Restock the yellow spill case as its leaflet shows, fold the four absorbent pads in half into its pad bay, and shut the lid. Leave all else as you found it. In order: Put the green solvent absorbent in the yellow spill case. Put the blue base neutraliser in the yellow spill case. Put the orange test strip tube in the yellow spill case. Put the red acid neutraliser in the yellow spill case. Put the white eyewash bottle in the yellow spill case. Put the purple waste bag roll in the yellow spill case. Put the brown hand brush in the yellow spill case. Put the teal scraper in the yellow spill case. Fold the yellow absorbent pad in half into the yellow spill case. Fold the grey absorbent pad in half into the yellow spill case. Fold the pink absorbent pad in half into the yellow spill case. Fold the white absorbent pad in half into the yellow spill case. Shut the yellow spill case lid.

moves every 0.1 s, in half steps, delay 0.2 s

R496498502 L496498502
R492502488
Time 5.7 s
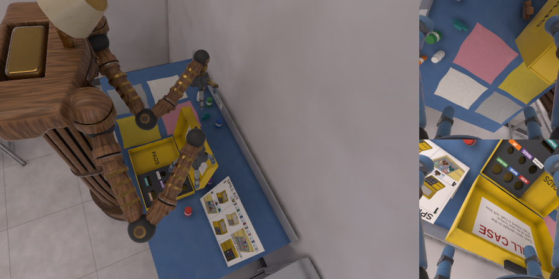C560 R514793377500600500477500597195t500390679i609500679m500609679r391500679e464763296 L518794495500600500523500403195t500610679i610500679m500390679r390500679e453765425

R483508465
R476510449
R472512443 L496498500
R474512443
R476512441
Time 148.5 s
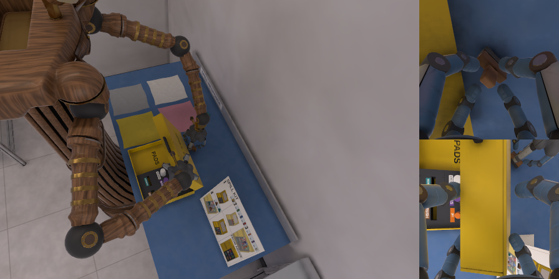C560 R499813379495585553594522474108t500436679i564500679m500564678r437500678e429715278 L516873452484599493539512591047t500534679i533500679m500467679r467500679e488735525

hold
Lt500496500i497500500m500503500r503500500
Lt500494500i495500500m500506500r506500500
Lt500494500
Lt500494500i495500500m500506500r506500500
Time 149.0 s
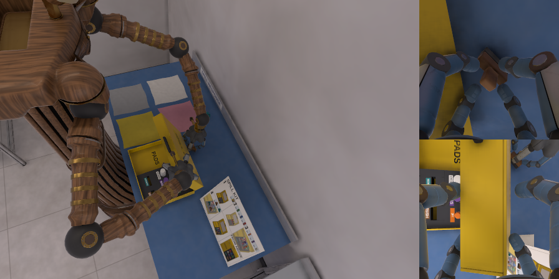C560 R499813379495585553594522474108t500436679i564500679m500564678r437500678e429715278 L516874452484599493539512591046t500533679i533500679m500468679r467500679e487737525

Lt500494500i495500500m500506500r506500500
Lt500494500i495500500m500506500r506500500
Lt500494500i495500500m500506500r506500500
Lt500494499i495500499m500506499r506500499
Lt500494499i495500499m500506499r507500499
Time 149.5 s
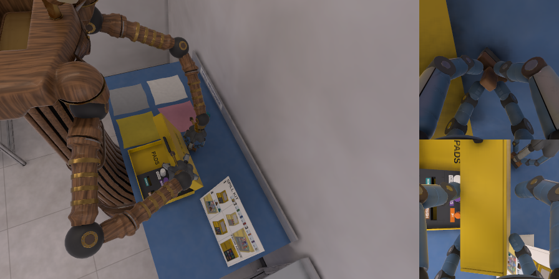C560 R499813379495585553594522474108t500436679i564500679m500564678r437500678e429715278 L516874452484599493539512591027t500523679i526500679m500476679r476500679e487737526

Lt500494500i495500500m500506500r506500500
Lt500495500i500499500m500505500r501500499
Lt500498499i496500498m500504498r505500497
Lt500493495i487500493m500512492r513500492
Lt500489491i480500488m500519487r520500488
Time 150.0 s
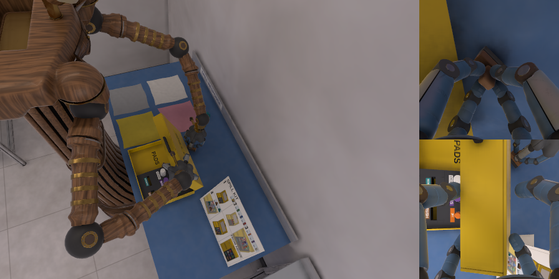C560 R499813379495585553594522474108t500436679i564500679m500564678r437500678e429715278 L516874452484599493539512591013t500515680i522500680m500483680r481500680e487736526

Rt500500501 Lt500487492i479500488m500520487r521500488
hold
hold
L500476504
Rt500500499 L506452506
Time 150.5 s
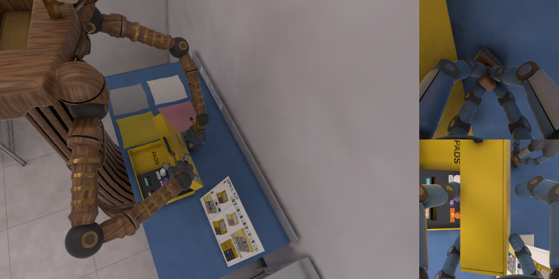C560 R499813379495585553594522474108t500436680i564500679m500564678r437500678e429715278 L516874452484599493539512591010t500515678i520500678m500485678r482500678e487737525

R496496502 L517436515
L523432527500500498500e511452530
L532434547502500496500e509446536
L536440559504500494500e505450538
L541444564504500492500e502456540
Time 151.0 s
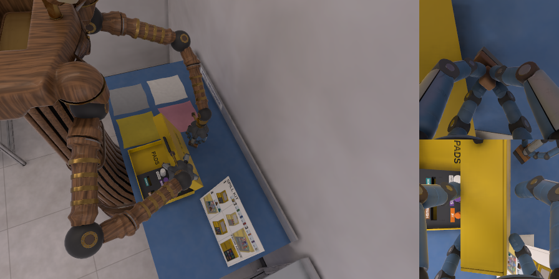C560 R499813379495585553594522474108t500436679i564500679m500564678r437500678e428715278 L520862455486599493539512591010t500515678i520500678m500485678r482500678e489728532

L543448568504500492500e498458542
L533454575504500494500e494464544
L519460583502500496500e486466555
L501468588e480470561
R498498502 L488476593e473474567
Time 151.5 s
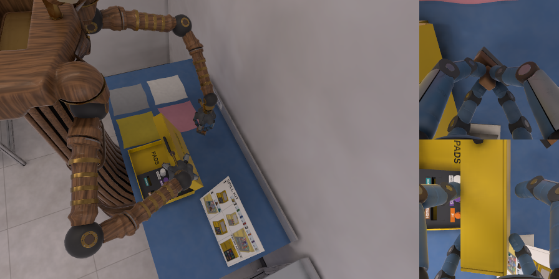C560 R499813379495585553594522474108t500436679i564500679m500564678r437500678e428715278 L531847473493600497540506592010t500515678i520500678m500485678r482500678e489715545

R502496502498500502500 L480480595e469474567
R506496504t500501500 L476480595502500500500
R512494510498500504500 L474482593502502500500
R518492511496502506500 L465486587e460478562
R527492515496500508500 L447490574500506500500e451492566
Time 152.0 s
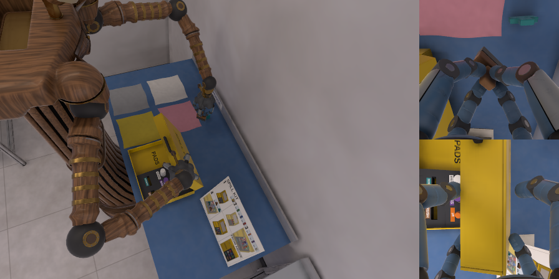C560 R500812379494585552594522474108t500436679i564500679m500564678r437500678e430715279 L528840497494600497540505592010t500515678i520500678m500485678r482500678e481706564

R533494517496500508500 L430492561500510500500e441510568
R535492519496500508500 L418496549500512502500e446504558
R535492517496500508500 L410498542500514502500e458486546
R535492515494500510500 L405500530500516500500e448504548
R537494517494500510500 L405500522500516500500e440522548
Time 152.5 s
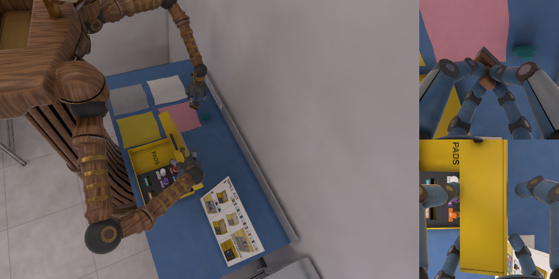C560 R508811383488586549592528473108t500436679i564500679m500564678r437500678e444714281 L513838516494600498546505589010t500515678i520500678m500485678r482500678e466703583

R539496521494500510500 L406502504500514502500t500487492m501518489r520499489
R539500521494500510500 L405504486500512502500
R539502517496500510500 L409502474500510500500
R537502517496500508500e559500530 L411498465500510500500
R535502517494500508500 L410498461500510502500
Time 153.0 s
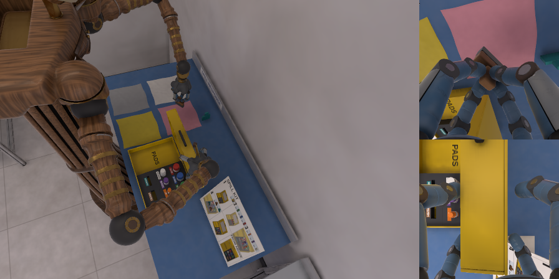C560 R518810387479587545589536471108t500437679i564500679m500564678r437500678e461714288 L488838519494600498558505581010t500514678i520500678m500485678r482500679e453705593

R533504517494500508500 L411500463500510502500
R531506517496502508500 L413502465500510502500
R527504515496502508500m500499500 L417502467500510500500
R523502515496500506500 L425500471500508500500
R519502515496500506500 L437498476500506502500
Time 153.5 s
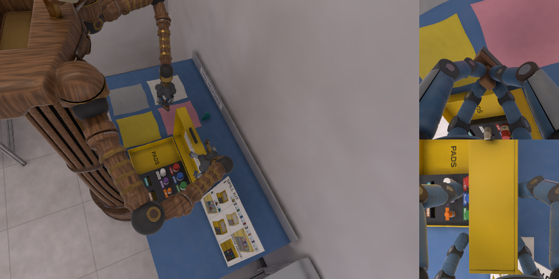C560 R528811391471586542585543470108t500437679i564500679m500565679r437500678e475714296 L465839509493600499565505576010t500514678i520500678m500485678r483500679e450711595

R516504511m500498500 L461498485500504502500
R514504507498500504500 L486500495
R510502506e525498519
R506500506
R500500502498500500500m499500500
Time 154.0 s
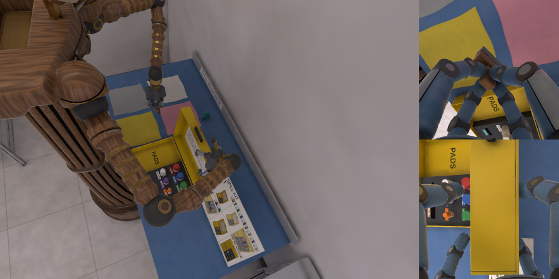C560 R534813394466585540582548468108t500437679i564500679m500564679r437500678e483716302 L452839504493600500569505572010t500514678i520500678m500485678r483500679e449716594

R496498502
Rm500501500
hold
hold
hold
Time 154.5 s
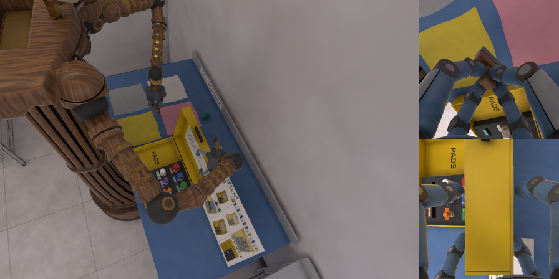C560 R535813395465585539582548468107t500437679i564500679m500563679r437500678e485715303 L452839504493600500569505572010t500514678i520500678m500485678r483500679e450716594

hold
L498502500
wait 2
L496498502
hold
Rt500494500i505500500m500505500r494500500 L496500490
Ri506500500m500506500r493500500 L491500468500502500500
R502490496 L488500446500506498500
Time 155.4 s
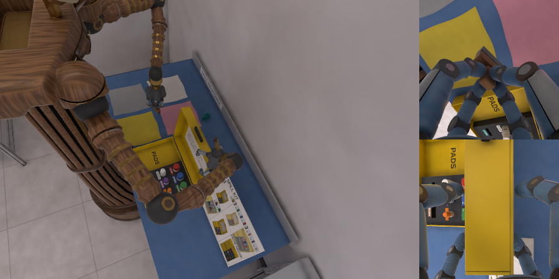C560 R535813395465585539582548468108t500437679i564500679m500564679r437500678e485715303 L452839504493600500569505572010t500514678i520500678m500485678r483500679e450716594

R508476488t500498500 L487500430500508498500
R515458479 L485502421500508500500
R521444473 L481504413500508500500
R523434469e502466494 L479504411500510500500
R525428467e502460494 L481504411500510500500m500518489r519500489
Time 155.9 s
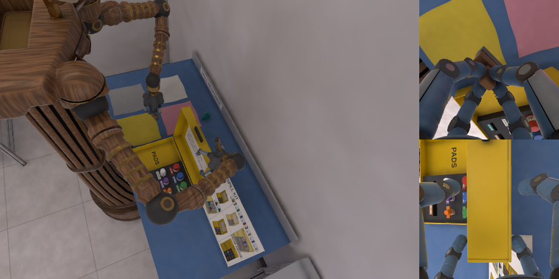C560 R537808392466585539582548468119t500431679i569500679m500569679r431500678e485713302 L450839489493600500573505569010t500514678i520500678m500485678r483500679e458726583

R522434457500496494500e500460492 L485506411500508498500
R518446443498488488500e487464484 L488506408500508498500
R509464430495482482500t500505500i495500500m500495500r505500500e481464481 L492504408498508500500
R503480424493480478500 L496502408498508500500
R499490424493478476500t500505500i495500500m500495500 L500502408500508498500
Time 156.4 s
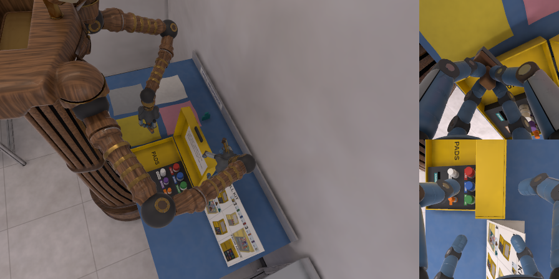C560 R544792380468587537585544471119t500431679i569500679m500569679r431500678e482702298 L446841464493600501578505562010t500514678i520500678m500485678r482500679e470740560

R499492426493476476500t500505500i495500500m500495500r505500500 L502502408500508498500
R501492426493478478500t500505500i495500500m500495500r505500500e465480477 L504502406498508500500
R501494426493478478500t500505500i495500500m500495500 L506500408498508500500e520514409
R501494428493478476500t500505500i495500500m500495500r505500500 L509500410498508498500e519510409
R499494430493478476500t500505500i495500500m500495500r505500500 L506502410498508498500e513510411
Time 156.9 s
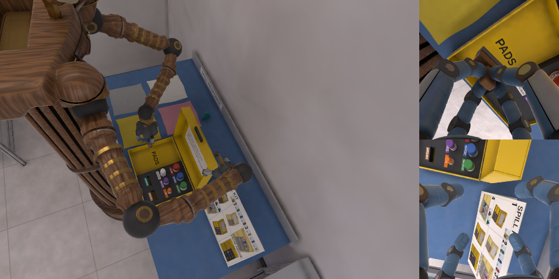C560 R546789359481594527597523488105t500438679i562500679m500563679r437500679e471695290 L446842438493600502583505556010t500514678i520500678m500485678r482500679e477749534

R497494434493480478500t500505500i495500500m500495500 L505504410498508498500e507510412
R498494442493482480500t500505500i495500500m500495500r505500500 L504504408498506498500e503508410
R498496452495486482500t500505500i495500500m500495500r505500500 L506506408498506500500e501504410
R498496460495488486500t500504500i495500500m500495500 L513508409498508500500e499500412
R497496474496492492500i496500500m500496500r504500500 L519510411498508498500e497498414
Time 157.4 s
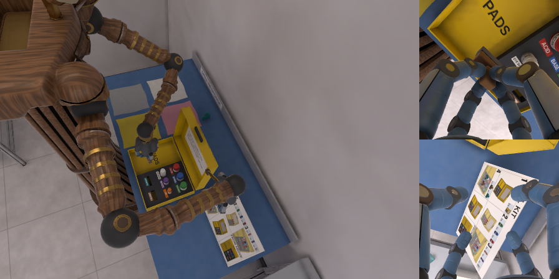C560 R547788339496598519600502508090t500446679i555500679m500556679r443500679e458692283 L449843412493600503587504550010t500514678i520500678m500485678r482500679e480752509

Rt500502500 L521510413498506498500e493498416
R498498502500500498500t500506498i492500498m500493498r508500498 L525510415496504498500e491494418
Rt500501500i499500500m500499500r500501500 L525510417496506498500
Rt500499500r500500501 L525514417498506498500
Rt500497501 L521518417498506498500
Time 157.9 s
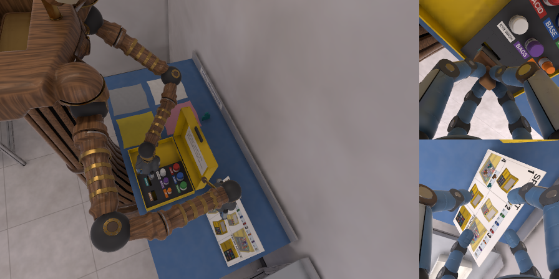C560 R548788333502598517599495514078t500452678i549500679m500549678r450500678e453692281 L454846387493600503589505544010t500514678i520500678m500485678r482500679e479751485

L519528425
Ri501500500 L516538443496502498500
L511542466496502498500e476504455
L506542490
L502530502
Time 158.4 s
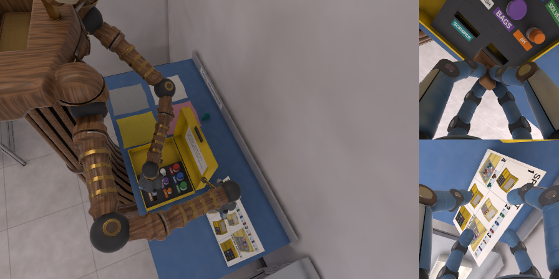C560 R548788333502598517599495514079t500451679i549500679m500549679r450500679e453691281 L459853366493600503591505540010t500514678i520500678m500485678r482500679e472751463

L498514504498500498500i480501488r519501489
hold
hold
hold
hold
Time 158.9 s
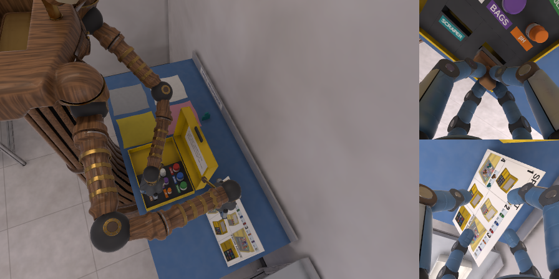C560 R548788333502598517599495514079t500451679i550500679m500549679r450500679e453691281 L460860364493600502592505540010t500514678i520500678m500485678r482500679e469753461

hold
R496496504 L500496504
R494496504
hold
hold
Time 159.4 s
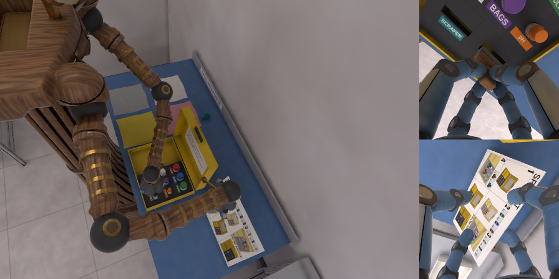C560 R548788333502598517599495514079t500451679i550500679m500549679r450500679e453691281 L460860364494600502592505540010t500514678i520500678m500485678r482500679e469753461

hold
L498500500500500502500
L500504500498498502500
L500506502498498502500
L500508502498498502500
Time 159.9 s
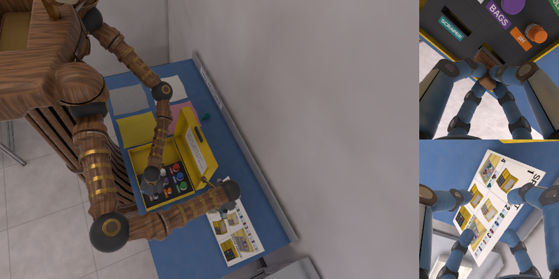C560 R547788333502598517599495514079t500451679i550500679m500549679r450500679e452691281 L461860364493600502592506540010t500514678i520500678m500485678r482500679e469753461

L498510502
L498512502
L498512502
L496514502
L496516500
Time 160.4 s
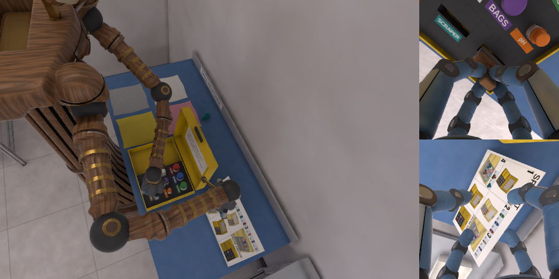C560 R547788333502598517599495514079t500451679i550500679m500549679r450500679e452691281 L461863364492600501591507541010t500514678i520500678m500485678r482500679e468754461

L498516500
L498516502i480501489m499518490r519502490
L498516502
L498516502
L496514502
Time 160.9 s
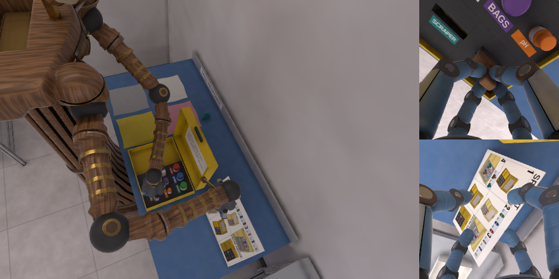C560 R547788333502598517599495514079t500451679i550500679m500549679r450500679e452691281 L461868364492600501591507541010t500515678i520500678m500485678r482500679e466756460

L496512502
L498510502
hold
hold
L498498502
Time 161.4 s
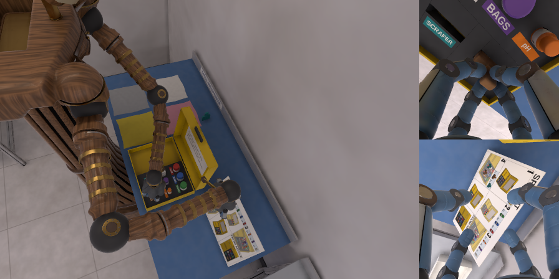C560 R547788333502598517599495514079t500451679i550500679m500549679r450500679e452691281 L461872364492600501591507541010t500515678i520500678m499485678r482500679e464758459

hold
Lt500490494i485501492m500513492r515501492
Lt500496498i495500498m500505498r505500498
Lt500501500i501500500m500499500r499500500
Lt500501500i501500500m500499500r499500500
Lt500502499i502500499m500498499r498500499
Lt500502499i502500499m500498499r498500499
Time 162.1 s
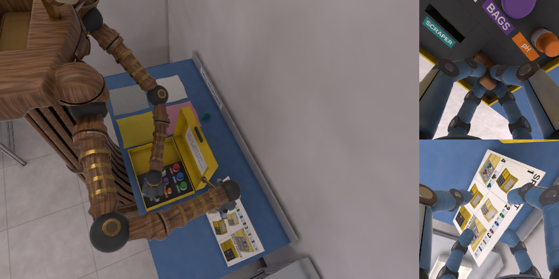C560 R547788333502598517599495514079t500451679i550500679m500549679r450500679e452691281 L461872364492600501591507541013t500516679i522500679m499483679r481500680e464758459

Lt500507500i506500500m500493500r494500500
Lt500511501i510500501m500488501r490500500
Lt500510501i508500501r492500500
Li504500501
Li499500500
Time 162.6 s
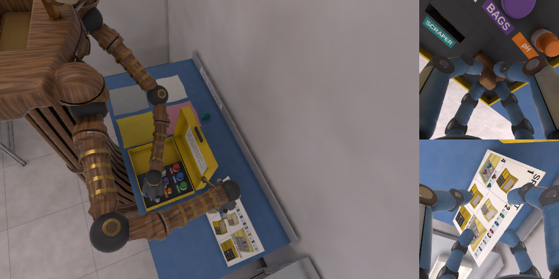C560 R547788333502598517599495514079t500451679i550500679m500549679r450500679e452691281 L461872364492600501591507541031t500526678i529500678m499475678r473500679e464758459

Lt500501500
hold
hold
L496478502
L496456504e520480505
L496436512e533474519
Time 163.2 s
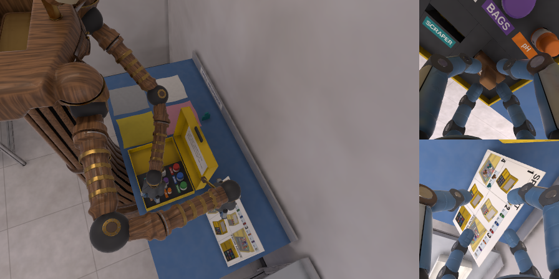C560 R547788333502598517599495514079t500451679i550500679m500549679r450500679e452691281 L461872364492600501591507541040t500530679i530500678m499470679r470500679e464758459

R498498502 L493428526500500498500e535476535
L488434551e538482555
L481446573500502496500
L479458587
L478466591502500496500
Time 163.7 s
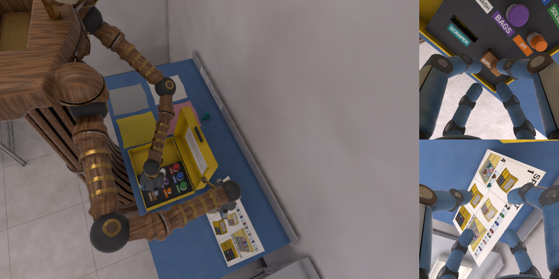C560 R547788333502598518599495514079t500451679i550500679m500549679r450500679e453691281 L460855372494600500591506541040t500530679i529500678m499470679r470500679e473753469

L478472593502500494500e521494575
L478476593t500501500i501500500r499500500e521488573
L480482595502500498500
L482486597502500498500t500501500i502500500m501499500
L482492597t500501500r499500500
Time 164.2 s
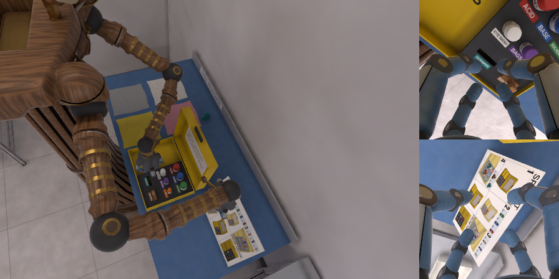C560 R547788333502598517599495514079t500451679i550500679m500549679r450500679e452692281 L454847396499600499592501540040t500530679i530500678m499470679r470500679e480751493

L482496595t500501500m500498500r498500500
L482498597t500501500e503486574
L484498597t500502500i502500500m500498500
L484496597
L484496595t500502500m500498500r498500500
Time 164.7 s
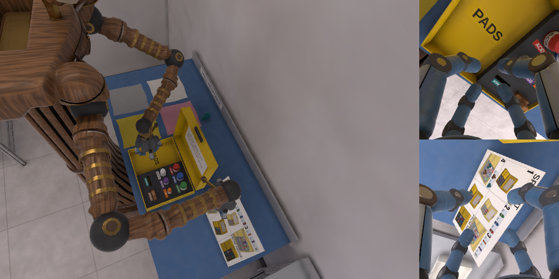C560 R547788333502598517599495514079t500451679i550500679m500549679r450500679e452692281 L450845422500600499592500540043t500532679i531500678m500469679r468500679e481750517

L484496595
L484496595t500501500i502500500m500498500
L486494595502500500500t500501500
L490494594t500502500m500498500r498500500
L490496594
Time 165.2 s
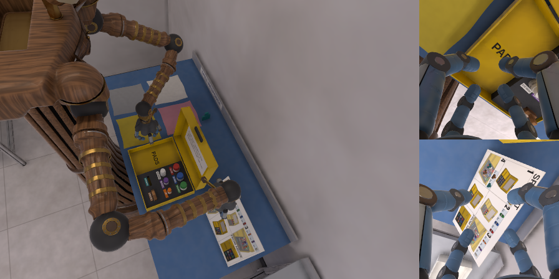C560 R547788333502598518599495514079t500451679i550500679m500549679r450500679e452692281 L447844448500600499592500540048t500534679i534500678m500466679r466500679e479744540

L490498596t500501500
L504498596i501500500
L520498593
L537500585
L549500578
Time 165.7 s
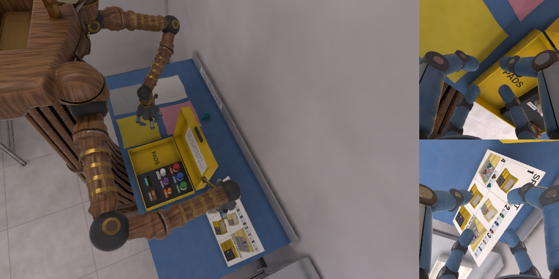C560 R547788333502598518599495514079t500451679i550500679m500549679r450500679e452692281 L446843474500600499592500540051t500536679i535500679m500465679r464500679e472733564

L555498576
L557496576
L557496576e460458556
L559498578e436486565
L561498576e440492554
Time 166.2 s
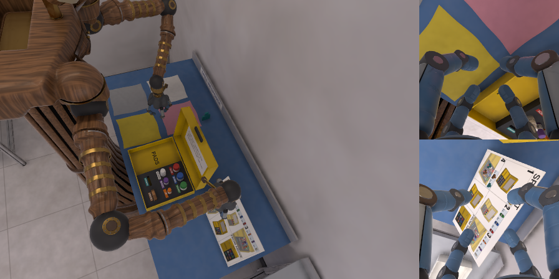C560 R548788333502598518599495514079t500451679i550500679m500549679r450500679e452692281 L461843495500600500592500540051t500536679i536500679m500465679r464500679e467715579

L565498570e453492540
L576502551e473502521
L585506537
L589508529
L591506524
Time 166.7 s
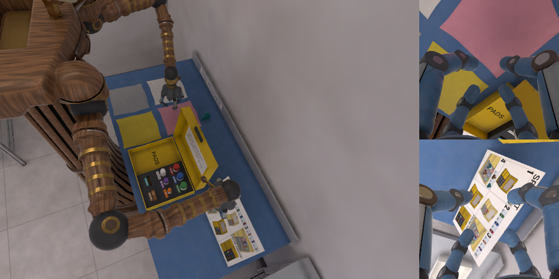C560 R547788333503598517599495514079t500451679i550500679m500549679r450500679e452692281 L480843512500600499592501540051t500536679i536500679m500465679r464500679e453712592

L589504523
L587502525
L589504521
L591508516
L590514507
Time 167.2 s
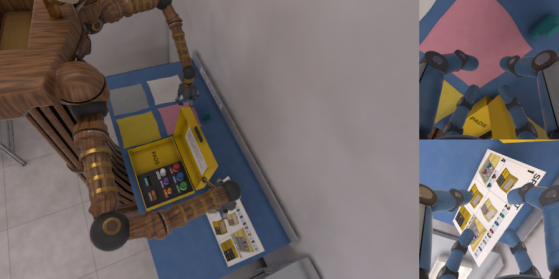C560 R548788333502598517599495514079t500451679i550500679m500549679r450500679e452692281 L506845518499600500592501540051t500536679i536500679m500465679r464500679e460709587

L588518501
L586524493e540532446
L582530489e542532440
L566538489
L544544494
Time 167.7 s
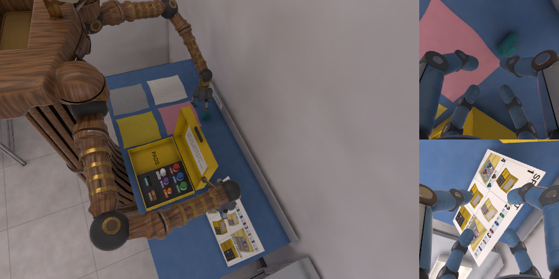C560 R548788333502598517599495514079t500451679i550500679m500549679r450500679e452692281 L531850518499600500592501540051t500536679i536500679m500465679r464500679e469715577

L522544499
L506540502
L496524502
hold
hold
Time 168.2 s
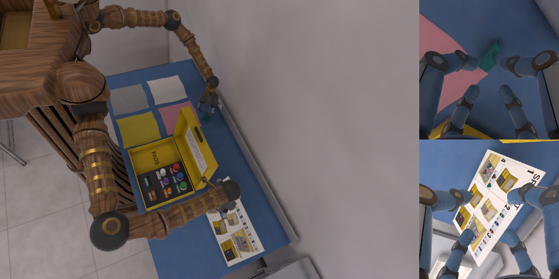C560 R547788333502598517599495514079t500451679i550500679m500549679r450500679e452692281 L540862517499600500592501540051t500536679i536500679m500465679r464500679e473726566

hold
hold
hold
L498508502
L500518504
L500526504
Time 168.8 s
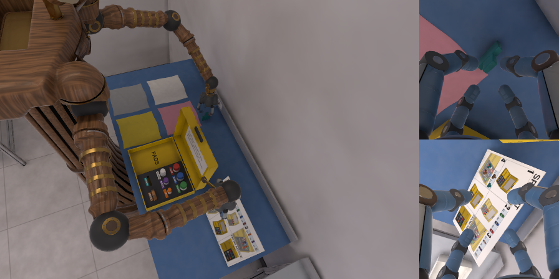C560 R547788333502598517599495514079t500451679i550500679m500549679r450500679e452692281 L540862517500600500592500540051t500536679i536500679m500465679r464500679e473726566

L500528504e505522478
L500530504
L500528502
L500524502
L500516502
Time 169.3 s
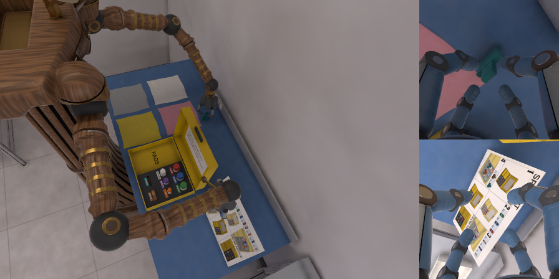C560 R547788333502598517599495514079t500451679i550500679m500549679r450500679e452692281 L540869518500600500592500540051t500536679i536500679m500465679r464500679e473731563

L496508500
hold
hold
Lt500497500i498500500m500503500r503500500
Lt500495500i496500500m500505500r505500500
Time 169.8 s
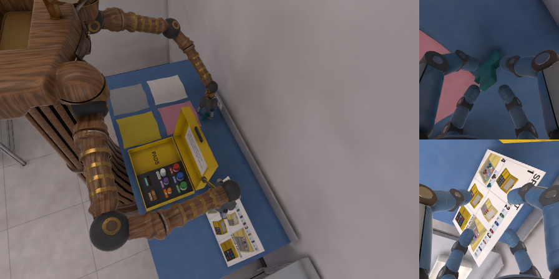C560 R547788333502598517599495514079t500451679i550500679m500549679r450500679e452692281 L541873518500600500592500540051t500536679i536500679m500465679r464500679e473735561

L498500502t500495500m500505500r505500500
Lt500495500i496500500m500506500r505500500
Lt500495500i496500500m500506500r505500500
Lt500495500i496500500m500506500r505500500
Lt500495500i495500500m500506500r506500500
